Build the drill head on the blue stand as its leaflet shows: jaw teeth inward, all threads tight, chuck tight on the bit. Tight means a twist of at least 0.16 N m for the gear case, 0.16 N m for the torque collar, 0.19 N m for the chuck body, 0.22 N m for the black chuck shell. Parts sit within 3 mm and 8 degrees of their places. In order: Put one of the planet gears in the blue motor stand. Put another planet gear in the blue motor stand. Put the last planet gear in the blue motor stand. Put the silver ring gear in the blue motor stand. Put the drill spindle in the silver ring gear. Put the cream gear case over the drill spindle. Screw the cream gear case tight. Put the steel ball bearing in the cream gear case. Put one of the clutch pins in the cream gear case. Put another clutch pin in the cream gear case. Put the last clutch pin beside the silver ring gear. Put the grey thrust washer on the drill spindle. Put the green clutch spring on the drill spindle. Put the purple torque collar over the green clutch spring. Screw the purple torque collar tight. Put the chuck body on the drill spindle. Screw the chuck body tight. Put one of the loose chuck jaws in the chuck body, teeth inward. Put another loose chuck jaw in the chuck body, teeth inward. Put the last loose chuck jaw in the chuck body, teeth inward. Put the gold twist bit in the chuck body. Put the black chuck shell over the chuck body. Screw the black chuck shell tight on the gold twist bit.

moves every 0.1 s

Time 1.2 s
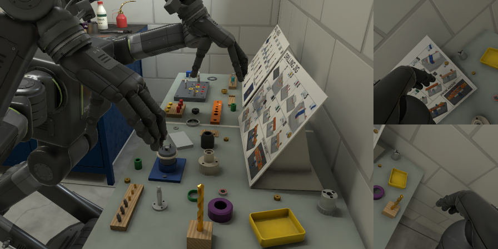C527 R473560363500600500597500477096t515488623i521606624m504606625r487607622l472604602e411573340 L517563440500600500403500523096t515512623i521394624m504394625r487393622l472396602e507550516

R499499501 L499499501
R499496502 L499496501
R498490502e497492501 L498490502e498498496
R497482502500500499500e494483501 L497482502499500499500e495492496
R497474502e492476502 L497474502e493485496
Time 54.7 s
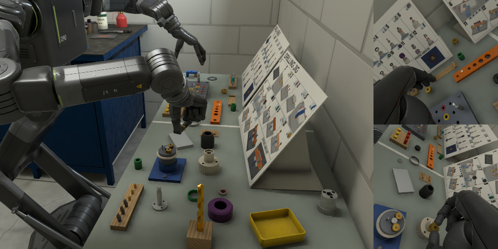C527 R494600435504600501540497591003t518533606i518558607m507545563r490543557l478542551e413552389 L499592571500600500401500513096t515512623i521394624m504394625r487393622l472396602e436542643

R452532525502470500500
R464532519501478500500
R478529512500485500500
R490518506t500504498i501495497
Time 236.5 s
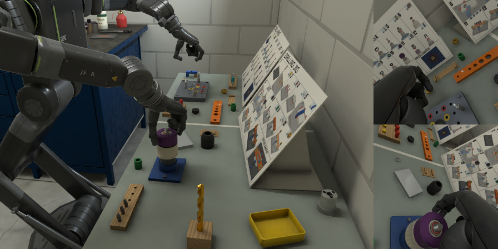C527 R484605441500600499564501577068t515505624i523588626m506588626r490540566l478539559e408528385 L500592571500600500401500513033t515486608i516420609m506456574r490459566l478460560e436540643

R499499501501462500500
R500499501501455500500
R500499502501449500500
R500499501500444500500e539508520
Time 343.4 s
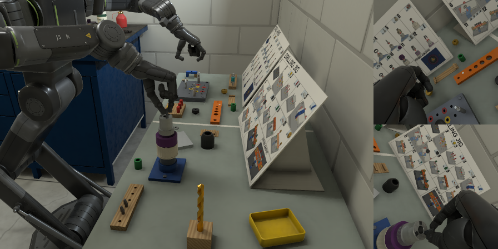C527 R484585439519597485593488535000t516539624i516556625m507545564r490543557l478541552e397532382 L502592571500600499401500514033t515486608i516420609m506456574r490459566l478460560e438541644

R500504500
R500503500
hold
hold
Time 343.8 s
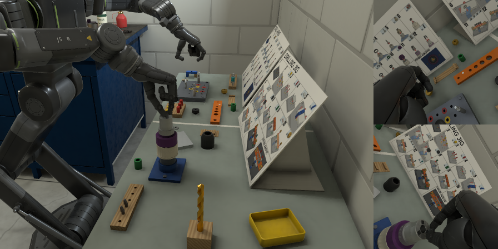C527 R484586439519597485593488535000t516539624i516556625m507545564r490543557l478541552e397532382 L502592571500600499401500514033t515486608i516420609m506456574r490459566l478460560e438541644

hold
Rt501506498i501495498
Rt500502499i500498499
Rt500499500i500501500
Rt500499500i500501500
Rt500498500i500502500
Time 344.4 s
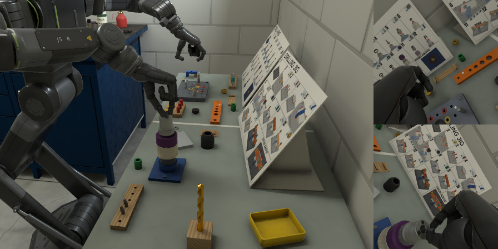C527 R484586439519597485593488535000t515538625i516557625m507545564r490543557l478541552e397532382 L502592571500600500401500514033t515486608i516420609m506456574r490459566l478460560e438541644

R500499500t500498500i499503500
Rt500498500
Rt500497500i500501500m500499503r500499502l500499502
R500497500500499500500t500498500m500499505r500498504l501498503
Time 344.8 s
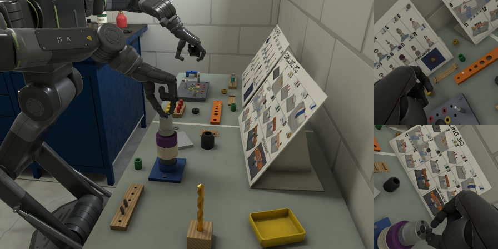C527 R485586439519597485593488535002t515535625i516559625m507545565r490542558l478541552e397532382 L502592571500600500401500514033t515486608i516420609m506456574r490459566l478460560e438541644

R498486498500497500500m499501504r500500504l501498503
R495476492500494500500m499501504r500500504l501498503
R486484477500488501500m500501503r500501503l500499503
R478500462500481501500r500500502l500500502
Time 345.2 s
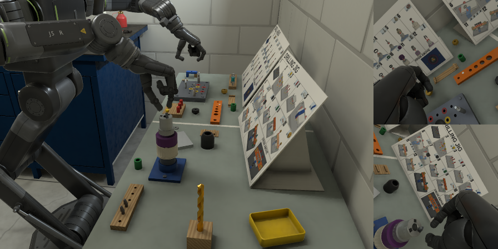C527 R483581436519597486590488543003t515534624i516559625m506545571r490542563l479538557e391531381 L502592571500600499401500514033t515486608i516420609m506456574r490459566l478460560e438541644

R475516455500477501500i500501500m500500502r500500502l500500502
R477523457501476500500
R480527461501476500500l500500502
R480528462500475500500m500499501r500499501
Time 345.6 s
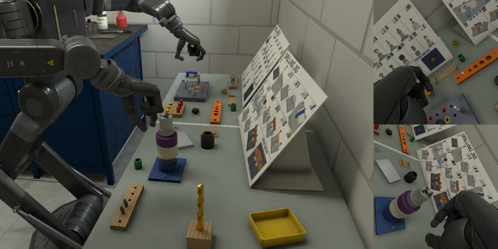C527 R474588420522597493573488567003t515534624i516560625m506545573r490542565l479538559e375534381 L501592571500600499401500514033t515486608i516420609m506456574r490459566l478460560e438541644

R481527464500474500500
R480530463500472500500m500499501r500499501
R479535460500469500500m500499501
R479541461500470500500
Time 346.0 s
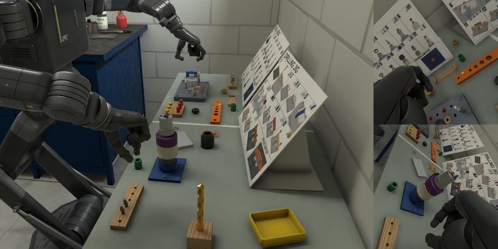C527 R466600405522597502545488589003t515534624i516560625m506544574r490540566l478539560e373534381 L501592571500600499401500514033t515486608i516420609m506456574r490459566l478460560e438541644

R481545464501472500500
R487542474500478500500
R492536484500484500500e529504500
R497523494499491500500
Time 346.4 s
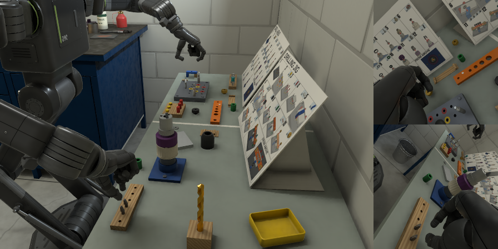C527 R460617394521597510516487598003t515534624i516560625m506543574r490540566l478539560e384537381 L502592570500600500401500514033t515486608i516420609m506456574r490459566l478460560e438541644

R499510498
hold
hold
hold
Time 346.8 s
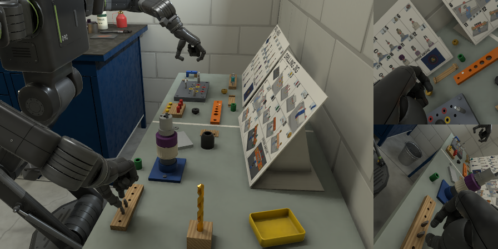C527 R459619394521597510512488598003t515534624i516560625m506543574r490540566l478539560e386537381 L502592571500600500401500514033t515486608i516420609m506456574r490459566l478460560e438541644

hold
hold
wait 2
R500507501
R501514502500501500500
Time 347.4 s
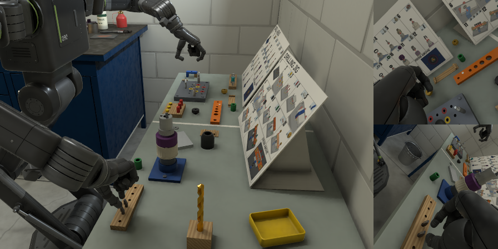C527 R459621394521597509512488598003t515534624i516560625m506543574r490540566l478539560e387537381 L502592571500600500401500514033t515486608i516420609m506456574r490459566l478460560e438541644

R501518502
R501515501
R499509500
hold
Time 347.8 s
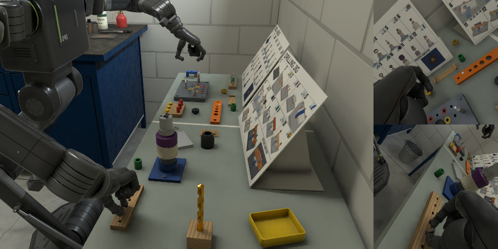C527 R460626394521597509513488598002t515534624i516560625m506543574r490540566l478539560e389539381 L502592571500600500401500514033t515486608i516420609m506456574r490459566l478460560e438541644

hold
R500499501
hold
Rt500505500i500496500
hold
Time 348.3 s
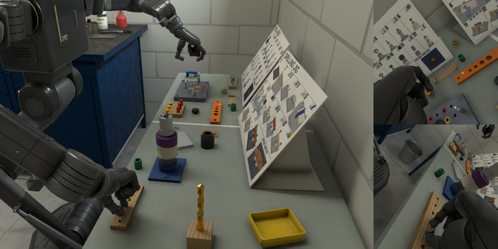C527 R460626394521597509513488598001t515535625i516559625m506543574r490540566l478539560e389539381 L502592571500600500401500514033t515486608i516420609m506456574r490459566l478460560e438541644

Rt500505500i500496500
Rt500505500i500496500
Rt500503499i500498499
Rt500507497i501493497m500500497r500500498l501501498
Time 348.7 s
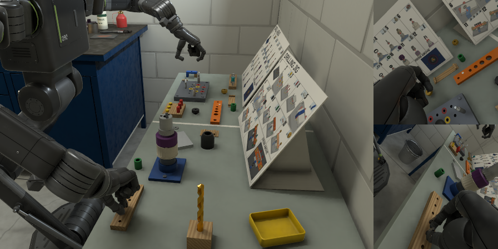C527 R460626394521597509513488598000t515538625i516557626m506543574r490540566l478539560e389539381 L502592571500600500401500514033t515486608i516420609m506456574r490459566l478460560e438541644

Rt501507497r500500497
Rt501508497i501493498m500500497l501501497
Rm500500497r500500497
Rt501508498m500500497r500500497l500500498
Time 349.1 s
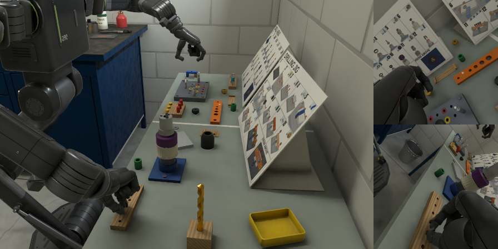C527 R460626394521597509513488598000t515539624i516556625m506544571r490540563l479540557e389539381 L502592571500600500401500514033t515486608i516420609m506456574r490459566l478460560e438541644

Ri501493498m500500497l500500498
R500497501m500500497r500500497l500500498
R500487501500499500500
R501473502500497500500m500500497r500501498l500501498
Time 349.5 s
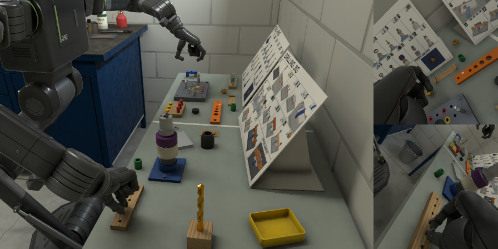C527 R459625394520597509513488598000t515539625i516556625m506544567r490540559l479540554e389538381 L502592571500600500401500514033t515486608i516420609m506456574r490459566l478460560e438541644

R505459508500491500500
R509452517500486500500
R515450528500480500500m500501499r500501499l500501499
R519451536500476500500e526488502
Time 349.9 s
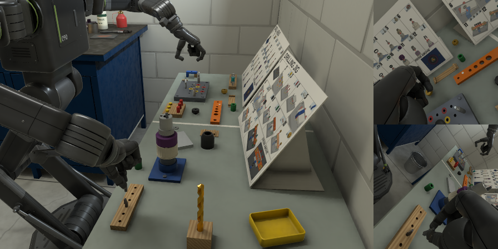C527 R462608400519597513496488599000t515539625i516556625m506544565r490541558l478541553e388535381 L501592571500600500401500514033t515486608i516420609m506456574r490459566l478460560e438541644

R522454542499472501500e538487506
R525456545499470501500
R525459547500470501500
R525461547500471500500
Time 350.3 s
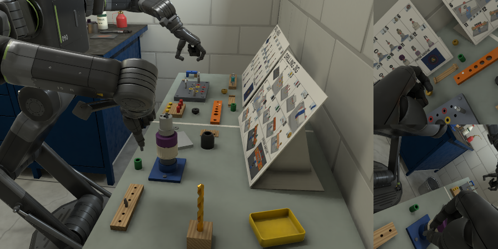C527 R471591416513598518460489591000t515539625i516556625m506545565r490542558l478542552e405531384 L502592571500600500401500514033t515486608i516420609m506456574r490459566l478460560e438541644

R525461548500472500500
R525463549500474500500e553484526
R524470547500477500500e550484530
R521481541500482500500e543488529
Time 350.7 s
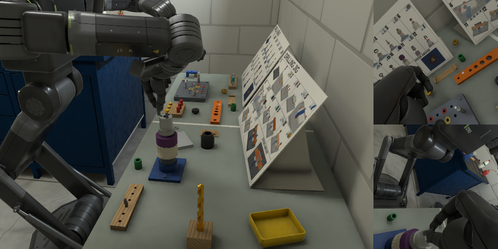C527 R481578434506598521431489571000t515539625i516556625m506545565r490542558l478542552e425525393 L502592571500600500401500514033t515486608i516420609m506456574r490459566l478460560e438540644

R515497530500487500500
R508509517500492500500
R502512506
hold
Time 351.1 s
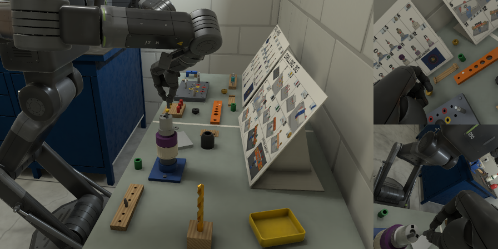C527 R485579443503598521422489562000t515539625i516556625m506545565r490542558l478542552e434525400 L502592571500600499401500514033t515486608i516420609m506456574r490459566l478460560e438541644

hold
hold
hold
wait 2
R498499499
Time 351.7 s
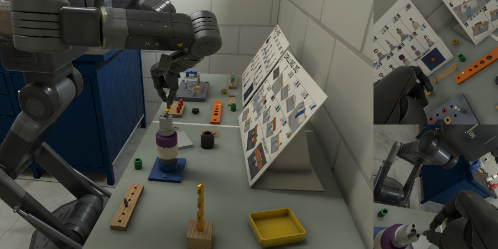C527 R485579443503598521422489562000t515539625i516556625m506545565r490542558l478542552e433525400 L502592571500600499401500514033t515486608i516420609m506456574r490459566l478460560e438541644

hold
hold
hold
R499506500501499500500
R500511500
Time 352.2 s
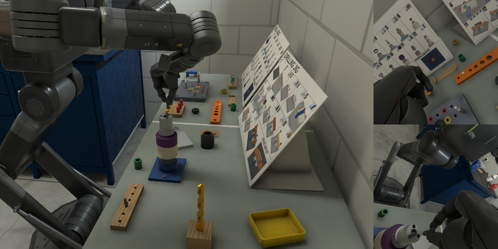C527 R485580443503598522422489562000t515539625i516556625m506545565r490542558l478542552e433526400 L502592571500600499401500514033t515486608i516420609m506456574r490459566l478460560e438541644

R500511500
hold
hold
hold
hold
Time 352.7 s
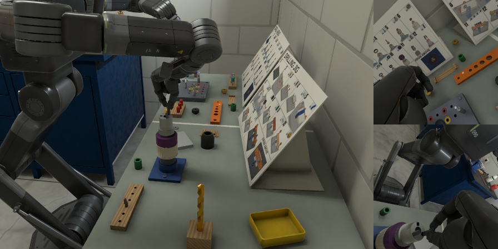C527 R485583443503597522422488561000t515539625i516556625m506545565r490542558l478542552e434527400 L502592571500600499401500514033t515486608i516420609m506456574r490459566l478460560e438541644

hold
R499499500500500501500
R499500500499499501500
hold
R499501500
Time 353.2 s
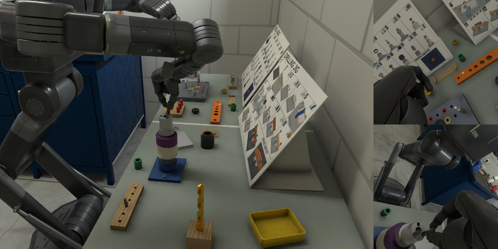C527 R485583443502598522421488560000t515539625i516556625m506545565r490542558l478542552e435527401 L502592571500600499401500514033t515486608i516420609m506456574r490459566l478460560e438541644

hold
hold
R499500500
R499501500
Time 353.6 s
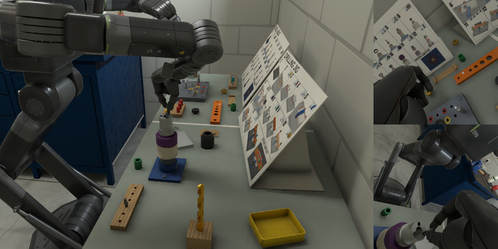C527 R485584443502598522421488561000t515539625i516556625m506545565r490542558l478542552e435527401 L502592571500600499401500514033t515486608i516420609m506456574r490459566l478460560e438541644

hold
R499500500
R499501500
R499503500
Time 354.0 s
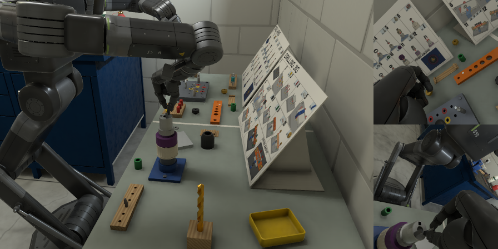C527 R486585443502598522421488561000t515539625i516556625m506545565r490542558l478542552e435528401 L502592571500600499401500514033t515486608i516420609m506456574r490459566l478460560e438541644

R499505499
R499504499
R499502500
R498500500
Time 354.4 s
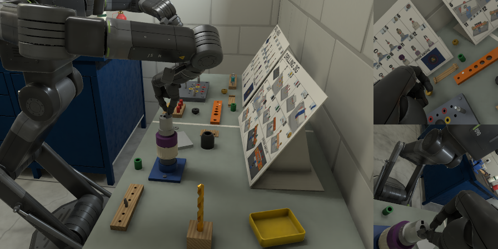C527 R486586443502598522421488561000t515539625i516556625m506545565r490542558l478542552e435529401 L502592571500600499401500514033t515486608i516420609m506456574r490459566l478460560e438541644

hold
hold
R499499500
Rt501506498i501495498
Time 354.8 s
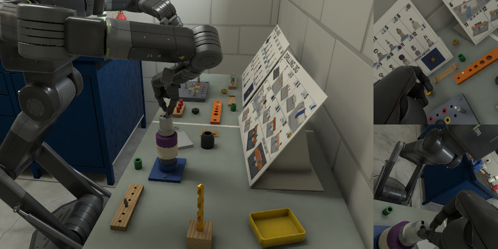C527 R485586443502598522421488561000t515539625i516556625m506545565r490542558l478542552e435529401 L502592571500600499401500514033t515486608i516420609m506456574r490459566l478460560e438541644

Rt500502499i500498499
Rt500499500i500501500
Rt500499500i500501500
Rt500498500i500502500
Rt500498500i499503500
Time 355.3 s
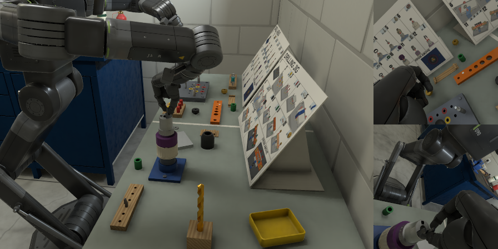C527 R485586443502598522421488561000t515537625i516557625m506545565r490542558l478542552e435529401 L502592571500600499401500514033t515486608i516420609m506456574r490459566l478460560e438541644

Rt500497500
Rt500497500m500500502r500500502l500500502
R499497500500501500500i500501500m500501504l500500503
R498484499500503500500m500499506r500497504l501498505e498491498
